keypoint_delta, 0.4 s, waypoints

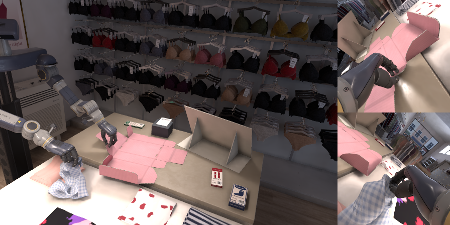R -398 707 911, 34 94 -7, 92 -34 -17, 0, tips 18 45 122, 23 55 125, 6 54 125, -10 43 55, -22 42 50. L -293 763 1178, 2 100 0, -95 2 31, 6, tips 15 -33 124, 24 -54 126, 5 -53 124, -10 -41 58, -22 -40 52. Base. Camera 820, 3 41 91, 100 -7 0

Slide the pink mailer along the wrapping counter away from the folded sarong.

R500499500t498505498i499495498m500495497r500499500l500500500 L471504507536503489580476478t499513500i499484500m500483501r500500503l500500503 B501500500
